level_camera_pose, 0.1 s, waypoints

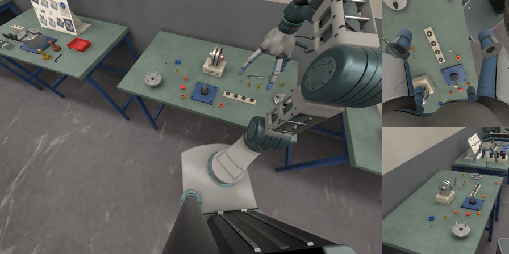R 310 399 459, 0 100 0, -100 0 -9, 160, tips 0 -93 158, 93 0 158, 0 93 158, -93 0 158. Base. Camera 684, 0 91 42, 100 0 0
R578600365500600500400500491160t500500500i500500500m500500500r500500500 B500500500

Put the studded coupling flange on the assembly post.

B506500531
